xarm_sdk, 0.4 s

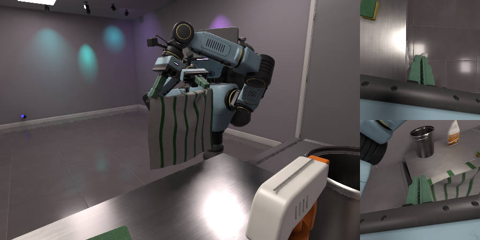R 337 266 1186, 21 91 -35, 98 -22 1, 2. L 580 280 1178, 51 -9 -86, -19 -98 -1, 2. Camera 913 848 1262, -59 -77 -25, -79 61 -3
right.set_servo_cartesian([336.6, 265.6, 1185.8, 178.8, -69.5, 78.3])
right.set_gripper_position(19)
left.set_servo_cartesian([579.5, 279.6, 1177.8, -179.2, -30.9, -11.2])
left.set_gripper_position(17)

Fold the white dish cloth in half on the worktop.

right.set_servo_cartesian([336.5, 265.5, 1185.8, 178.8, -69.5, 78.3])
right.set_gripper_position(38)
left.set_servo_cartesian([579.6, 279.6, 1177.8, -179.2, -30.9, -11.2])
left.set_gripper_position(38)
